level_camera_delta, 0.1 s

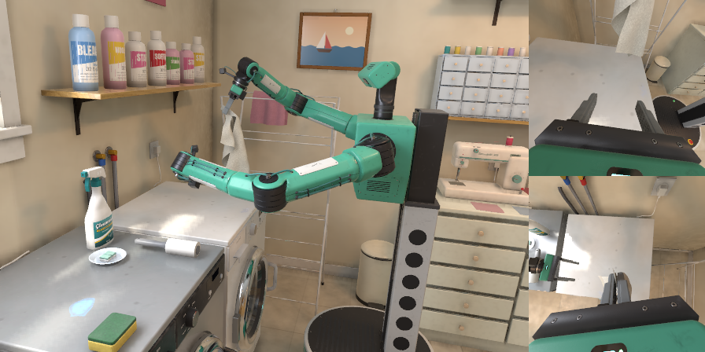R -160 194 1711, -45 89 1, -2 -2 100, 4. L -211 461 1491, 27 58 77, 94 1 -34, 72. Camera 603, 1 27 96, 100 -4 0

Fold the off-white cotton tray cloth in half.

R497501497504483500502 L500499512500505500500
